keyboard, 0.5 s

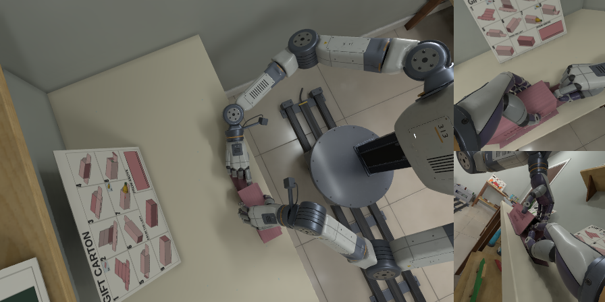R 56 998 73, 7 79 -61, 9 -62 -78, 0, tips 33 78 94, 29 110 122, 5 40 64, -10 38 59, -22 38 55. L 88 926 -12, -12 94 32, 94 0 34, 64, tips 15 -9 124, 21 -91 128, 4 -85 126, -12 -85 122, -28 -86 109. Camera 989, 0 99 16, 100 0 0

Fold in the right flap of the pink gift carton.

R> a50 r9 w41 i12 j1 L> x15
